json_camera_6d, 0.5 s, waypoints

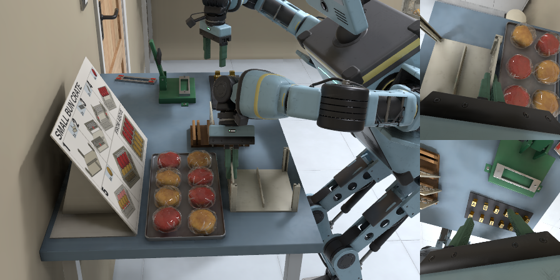R 16 -267 1646, -1 86 51, -58 -42 70, 75. L 53 84 1239, 0 100 0, -100 0 -2, 3. Base. Camera 756, 1 -86 -51
{"right": {"position": [0.016, -0.267, 1.646], "rotation": [-0.816, 0.287, -0.502, -0.578, -0.418, 0.700], "gripper": 0.075}, "left": {"position": [0.053, 0.084, 1.239], "rotation": [0.017, -0.003, -1.000, -1.000, -0.002, -0.017], "gripper": 0.003}, "base": [0.000, 0.000, 0.000]}

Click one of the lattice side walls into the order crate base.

{"right": {"position": [0.016, -0.267, 1.646], "rotation": [-0.816, 0.287, -0.502, -0.578, -0.418, 0.700], "gripper": 0.075}, "left": {"position": [0.053, 0.079, 1.236], "rotation": [0.018, -0.003, -1.000, -1.000, -0.002, -0.018], "gripper": 0.000}, "base": [0.000, 0.000, 0.000]}
